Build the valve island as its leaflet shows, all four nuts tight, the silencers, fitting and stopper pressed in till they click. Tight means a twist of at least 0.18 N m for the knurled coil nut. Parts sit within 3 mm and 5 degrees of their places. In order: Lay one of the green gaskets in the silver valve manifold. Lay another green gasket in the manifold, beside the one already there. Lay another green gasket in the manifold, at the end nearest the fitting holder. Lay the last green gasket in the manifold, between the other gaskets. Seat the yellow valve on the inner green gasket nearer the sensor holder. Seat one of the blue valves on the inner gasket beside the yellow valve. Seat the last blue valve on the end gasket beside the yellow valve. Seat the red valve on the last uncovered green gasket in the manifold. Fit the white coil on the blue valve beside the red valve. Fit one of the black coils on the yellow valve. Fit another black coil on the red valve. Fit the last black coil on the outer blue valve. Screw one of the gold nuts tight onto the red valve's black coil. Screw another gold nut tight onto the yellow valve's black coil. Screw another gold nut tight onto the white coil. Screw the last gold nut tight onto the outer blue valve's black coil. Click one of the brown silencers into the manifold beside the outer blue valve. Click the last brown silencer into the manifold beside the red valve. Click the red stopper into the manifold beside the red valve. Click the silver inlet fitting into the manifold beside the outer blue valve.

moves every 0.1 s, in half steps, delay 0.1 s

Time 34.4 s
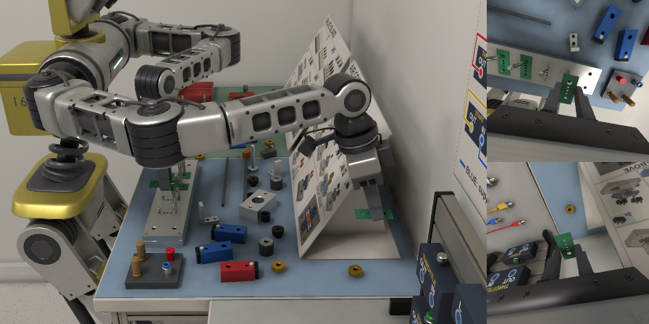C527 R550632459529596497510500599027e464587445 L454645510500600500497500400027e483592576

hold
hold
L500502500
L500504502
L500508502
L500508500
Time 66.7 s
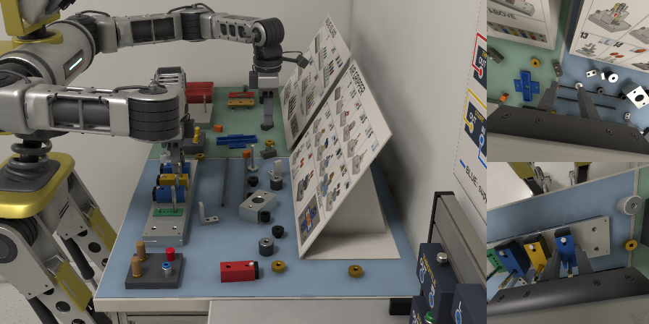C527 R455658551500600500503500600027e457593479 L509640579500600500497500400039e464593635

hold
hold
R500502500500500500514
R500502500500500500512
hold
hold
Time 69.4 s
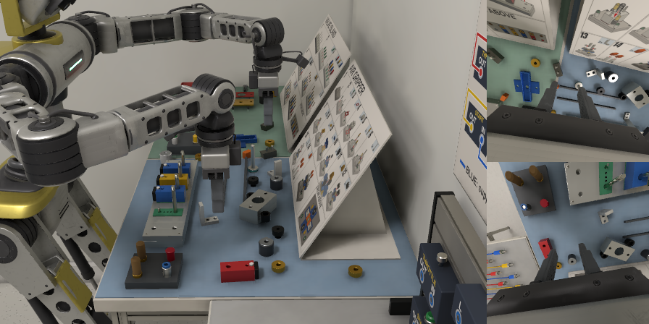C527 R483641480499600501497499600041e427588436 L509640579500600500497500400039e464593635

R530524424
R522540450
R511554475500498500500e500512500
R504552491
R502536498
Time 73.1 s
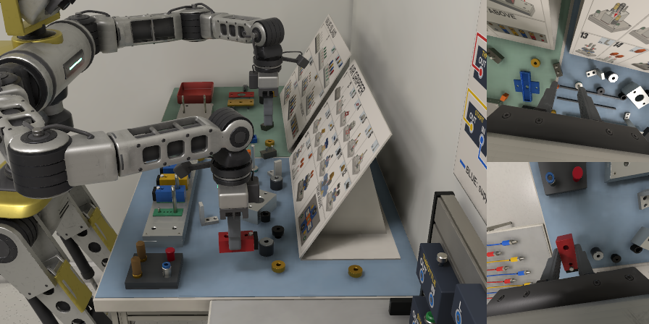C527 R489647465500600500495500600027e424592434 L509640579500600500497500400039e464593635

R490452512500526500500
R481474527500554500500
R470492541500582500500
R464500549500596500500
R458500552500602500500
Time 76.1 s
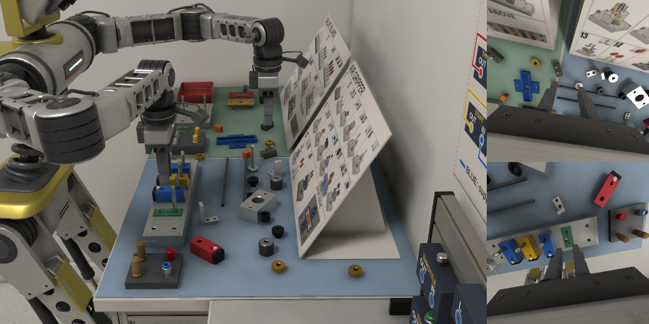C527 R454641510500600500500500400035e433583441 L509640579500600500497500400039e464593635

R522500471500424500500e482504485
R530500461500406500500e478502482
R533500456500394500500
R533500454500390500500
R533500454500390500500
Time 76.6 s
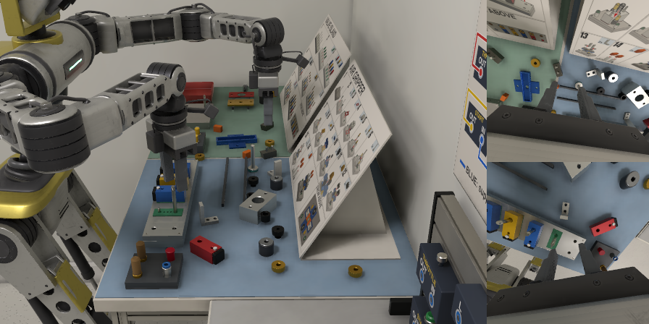C527 R461641501500600500567500426041e428584437 L509640579500600500497500400039e464593635

R535500453500390500500
R535500453500390500500e486504491
R533502456500392500500e488502492
R530506459500394500500e490504494
R523524466500404500500e495510497
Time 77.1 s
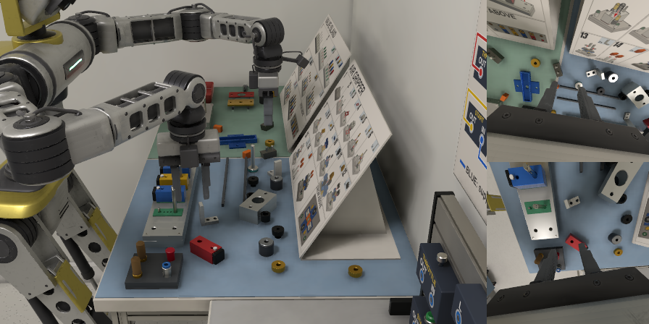C527 R470641489500600500598500521041e423586434 L509640579500600500497500400039e464593635

R517542476500420498500
R511552485500450498500
R505552495498478500500
R502538500500492500500
R500520500
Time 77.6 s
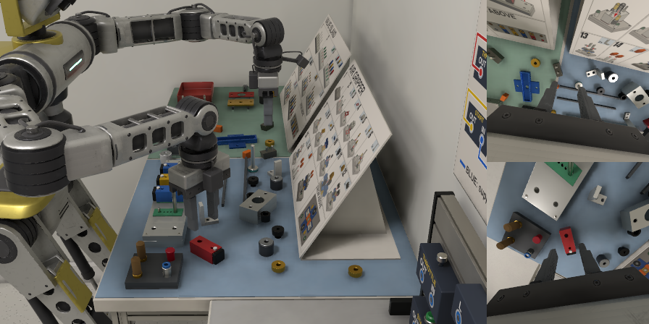C527 R474652483499600500568501573041e422591433 L509640579500600500497500400039e464593635

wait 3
R500500500
hold
hold
R500506500
R500516500
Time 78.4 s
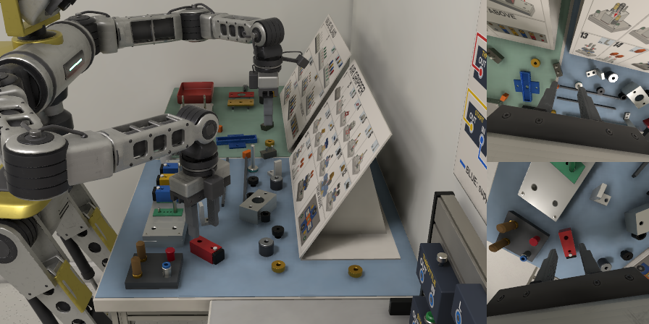C527 R474655483500600500567500574041e422592433 L509640579500600500497500400039e464593635

R498532500
R498544500
R500542500
R500534502
R500520500
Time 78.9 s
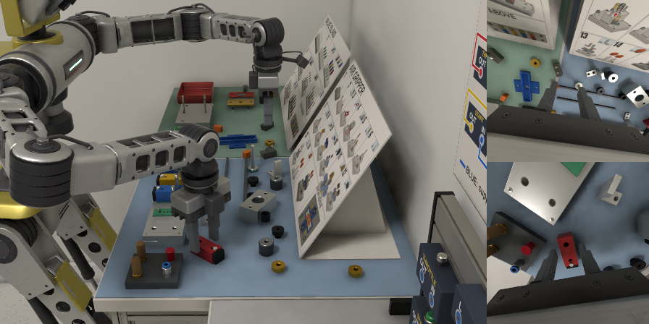C527 R474664483500600500567500574041e423595433 L509640579500600500497500400039e464593635

R500508500
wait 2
R500500500
hold
R500500500500500500473
hold
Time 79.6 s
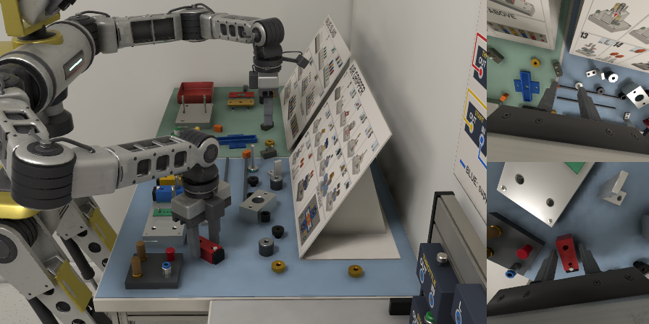C527 R474666483500600500567500574041e423596434 L509640579500600500497500400039e464593635

hold
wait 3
R500498500
R500488500
R500472500
R500444500
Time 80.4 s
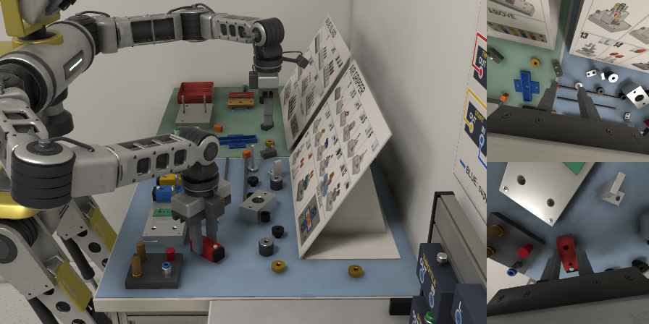C527 R474664483500600500567500574027e423596434 L509640579500600500497500400039e464593635

R500420500e495466497 Le500502500
R500410500
R500412500500502500500
R497430505498512500500
R492452510498526500500
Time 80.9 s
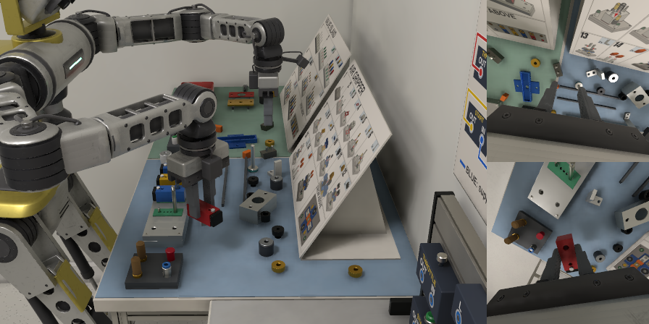C527 R474643483500600500569500573027e422588433 L509640579500600500497500400039e464593635

R484474522500556500500
R477490534500584500500
R470500541500598500500e510488508
R467500546502604500500
R467498546502608500500
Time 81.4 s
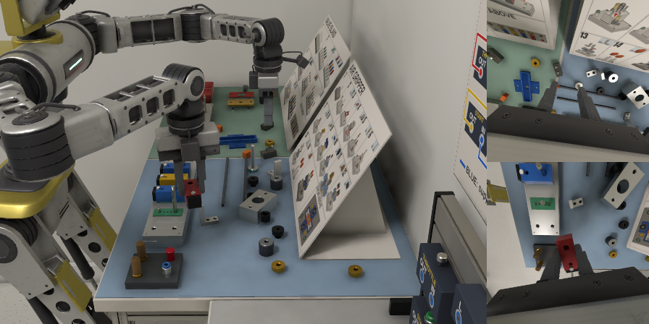C527 R468638491500600499599500512027e423585434 L509641579500600500497500400039e464594635

R467500546500610500500
R467500546500610500500e519490514
R467500546500610500500e520484516
R469500544500610500500e523486520
R472504541500606500500e522490518
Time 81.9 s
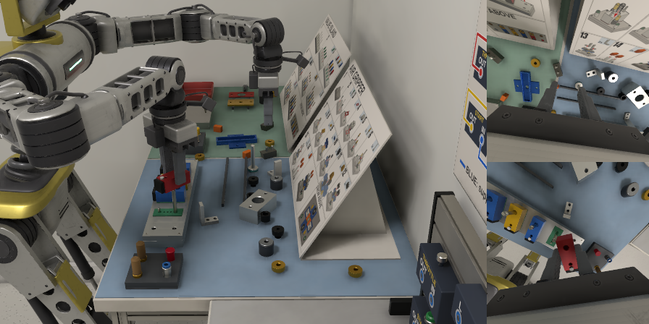C527 R459638504500600499560499420027e428582438 L509640579500600500497500400039e464594635

R476512532502592500500e518496517
R484520520500572500500e512498510
R492516512500544502500e510502508
R497506505500518502500
R498502500
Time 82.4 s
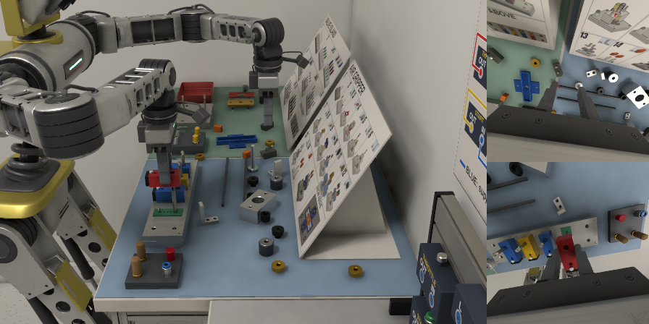C527 R454641510500600500498500400027e433581442 L509640579500600500497500400039e464594635

hold
R500500500
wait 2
R500500500500502498500
R500504500
R500506500
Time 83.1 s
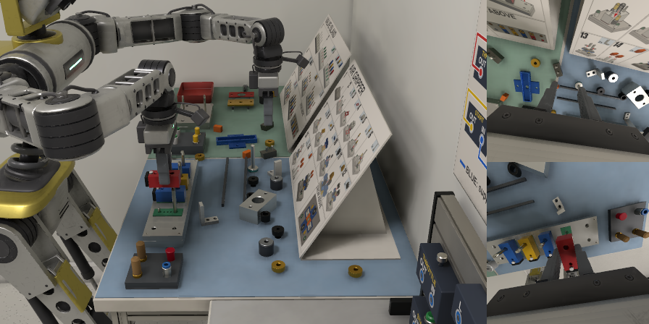C527 R454642510500600500497500400027e433581442 L509640579500600500497500400039e464594635

R500508500
R500508500
R500508500
hold
R500502500
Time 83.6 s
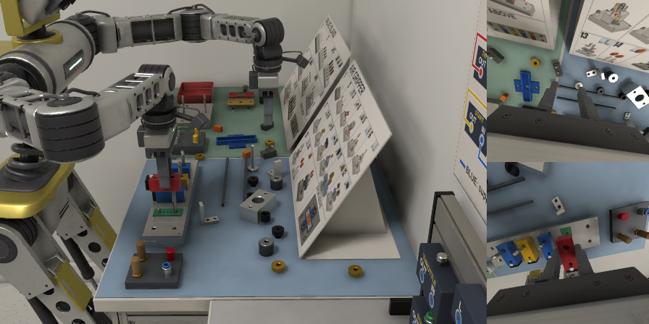C527 R454644510500600500497500400027e433582442 L509640579500600500497500400039e464594635

hold
hold
R500508500
R500518500
R500534500
R500548500
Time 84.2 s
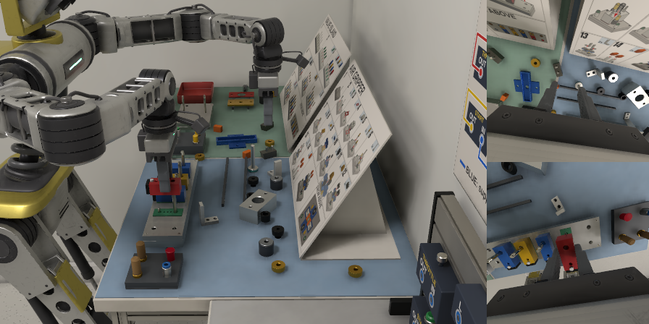C527 R454647510500600500497500400027e433584442 L509640579500600500497500400039e464594635

R500546500
R500534500
R500522500
R500516500
R502510500
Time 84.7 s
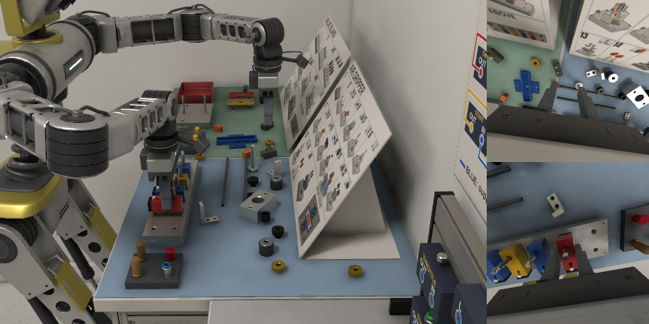C527 R454657510500600500497500400027e434589442 L509640579500600500497500400039e464594635

R500508500
hold
hold
hold
R500500500500500500514
R500500500500500500512
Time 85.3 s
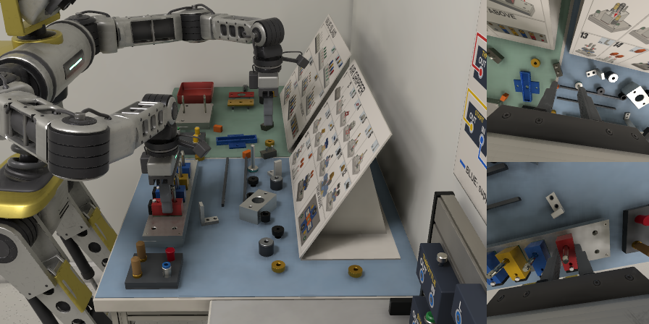C527 R454659510500600500497500400027e435590442 L509640579500600500497500400039e464594635

hold
hold
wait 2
R500494500
R500482500
R500460500
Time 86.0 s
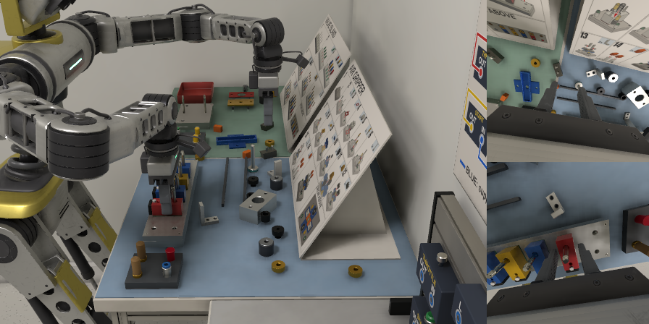C527 R454658510500600500497500400039e435590442 L509640579500600500497500400039e464594635

R500434500e493462497
R499428506500500500504
R498442517
R495464542
R490486574
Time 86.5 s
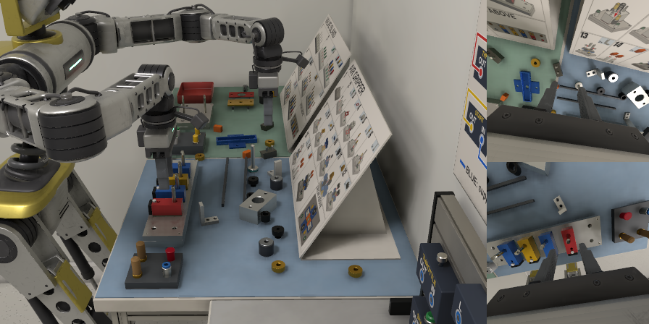C527 R454643512501600500497500400043e434582443 L509640579500600500497500400039e464594635

R485498601
R483500618e571484609
R482500625
R483500627
R481500627
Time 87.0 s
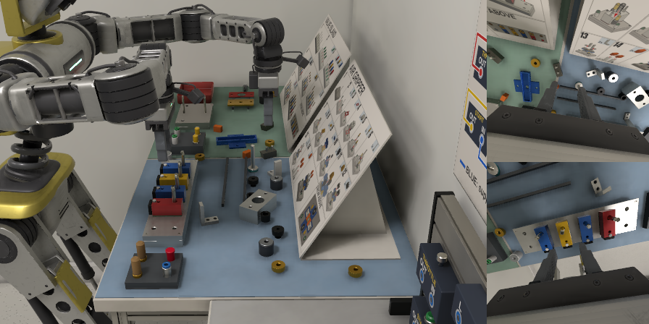C527 R450641540500600499497499400043e452578469 L509640579500600500497500400039e464594634

R481500627
R484502620
R485506610
R489518588
R493538561
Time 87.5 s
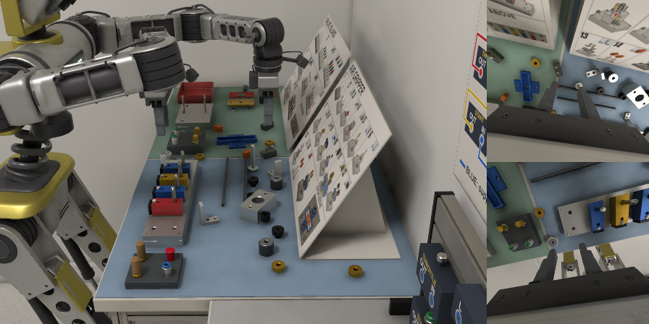C527 R445641574500600499497499400043e457578503 L509640579500600500497500400039e464594634

R499552533
R501554512
R500542502
R502524500
R502510500
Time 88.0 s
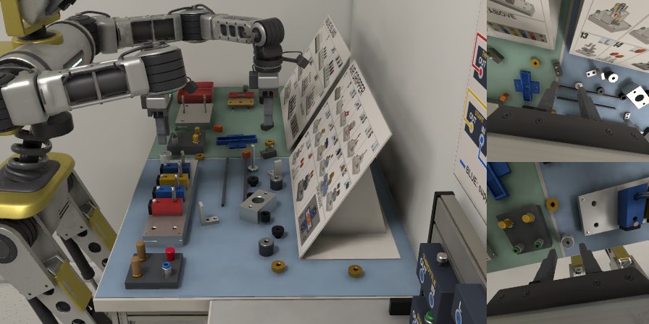C527 R444653583500600500497500400043e457585513 L509640579500600500497500400039e464594634

hold
R500500500
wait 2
R500506500
R500516500
R500532500
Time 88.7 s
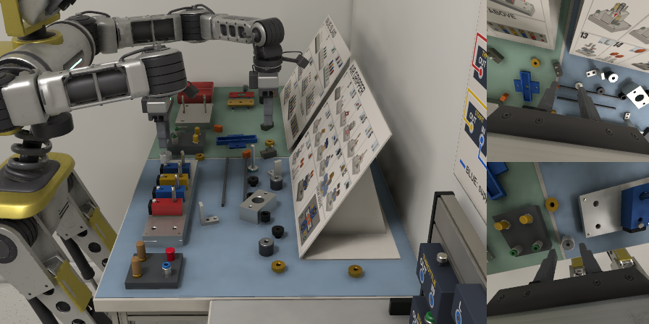C527 R444656582500600500497500400043e457586513 L509640579500600500497500400039e464594635

R500544500
R500542500
R500532500
R500520500
R500510500
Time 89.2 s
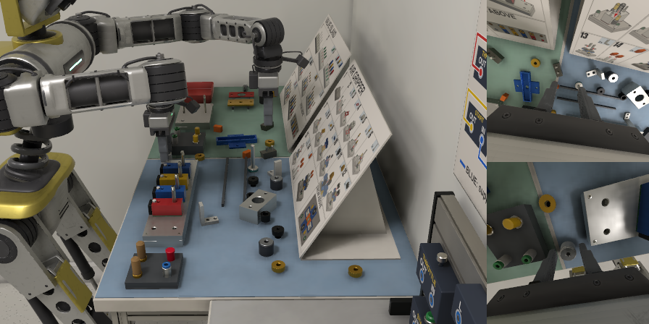C527 R444666582500600500497500400043e457591514 L509640579500600500497500400039e464594635

hold
hold
hold
R500500500500500500473
hold
hold
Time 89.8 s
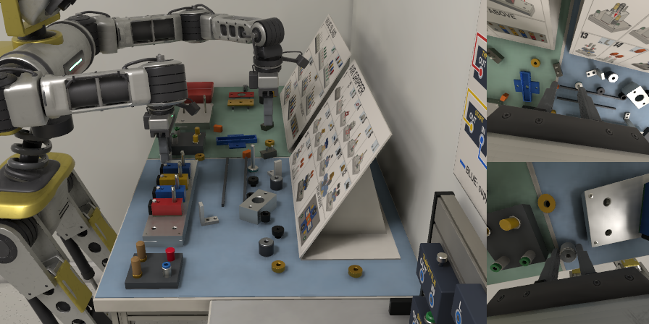C527 R444666583500600500497500400028e457591515 L509640579500600500497500400039e464594635

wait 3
R500492500
R500480500
R500460500
R500432500
R500414500
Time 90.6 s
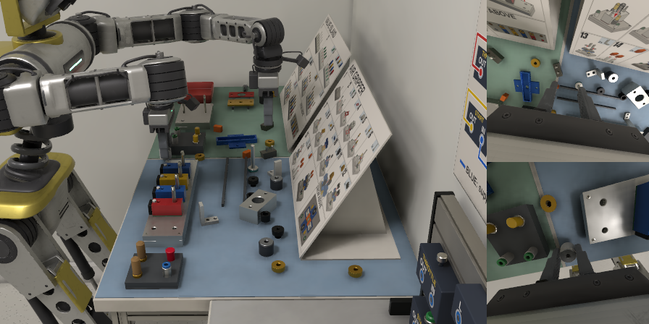C527 R444662583500600500497500400028e457589514 L509640579500600500497500400039e464594635

R500410500
R501422494
R502442483
R509464459
R519484428
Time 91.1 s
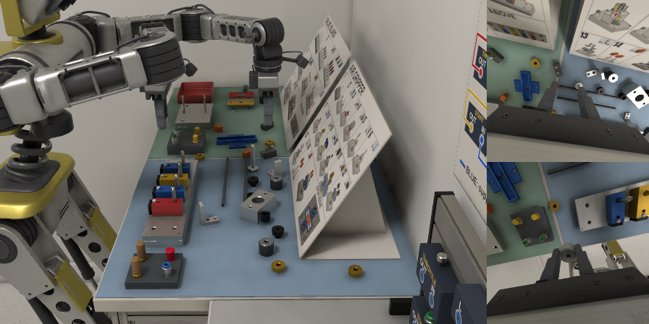C527 R444640581501600500497500400028e456578510 L509640579500600500497500400039e464594635

R525496400
R528500383
R530500377
R530502377
R529502381
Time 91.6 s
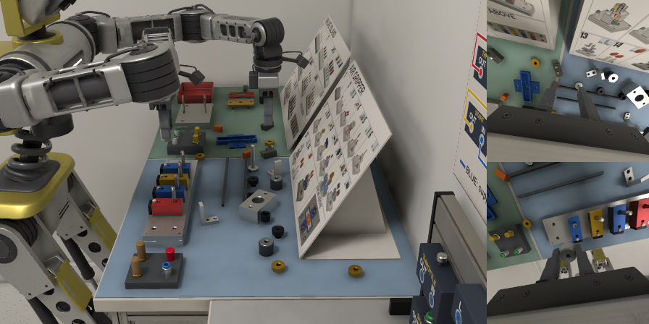C527 R451638554501600500497500400028e456577482 L509640579500600500497500400039e464594635

R528502387
R524508405
R516518433
R510520461
R504512483
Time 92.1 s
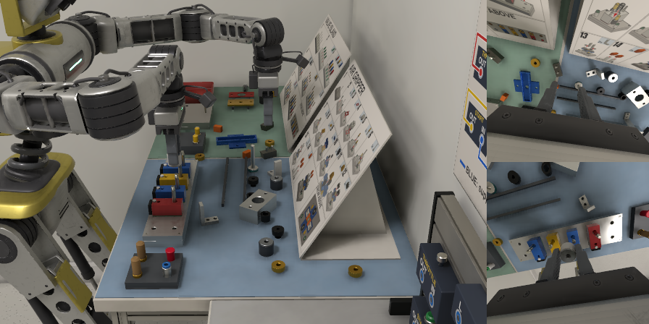C527 R457640526500600500497500400028e445581455 L509640579500600500497500400039e464594635

R501504496
hold
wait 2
R502502500
R502504500500498502500
R500506500e500496500
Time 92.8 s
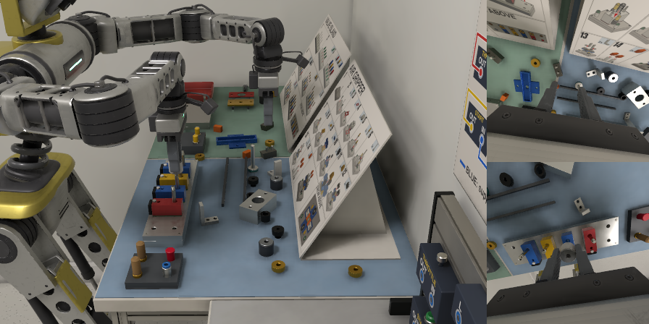C527 R458642524500600500497500400028e444582453 L509640579500600500497500400039e464594635

R498508498500500500500
R500508500
R502508500
R500506500
hold
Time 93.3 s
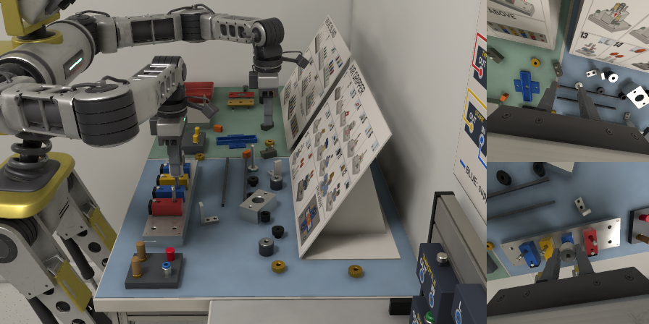C527 R458644524500600500498500400028e444582453 L509640579500600500497500400039e464594635

hold
hold
R500506500 L502500491500500500504
R500514500 L503500477
R500524500 L505500448
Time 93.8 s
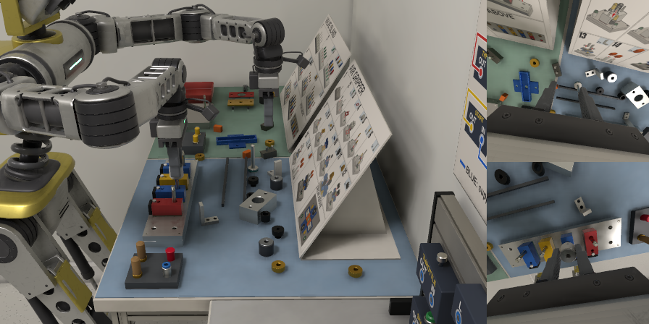C527 R458645524500600500497500400028e444583453 L509640578500600500497500400043e464594634

R500532500 L509500418
R500528500 L510500397
R500520500 L509504392
R500510500 L508520408
R500504500 L508538433
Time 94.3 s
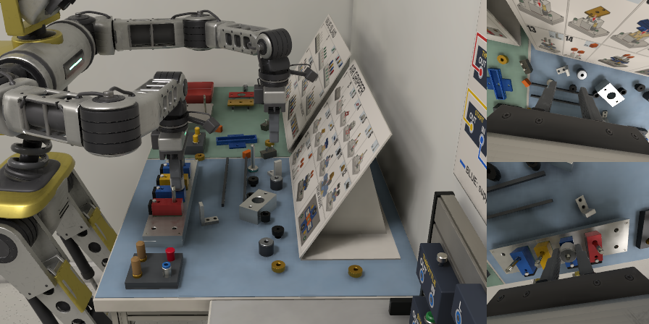C527 R458652524500600500497500400028e445586454 L512641553499600500497500400043e469593613

L504552462
L502556483
L501544496
L500528500
L500512500
